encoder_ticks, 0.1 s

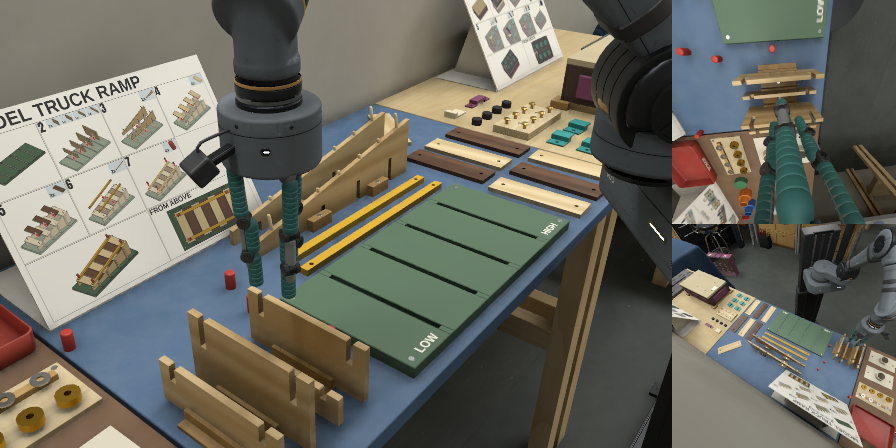R joints -38 41 31 106 -14 50 75, 547 75 154, 0 0 -100, -100 2 0, 34. Torso joints 830. Base. Camera 487 691 572, -1 -87 -50, -100 1 0
1619,2512,2406,3250,1893,2620,2901,34,830,0,0,2048

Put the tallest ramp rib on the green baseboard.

1602,2479,2472,3160,1887,2642,3023,34,830,0,0,2048
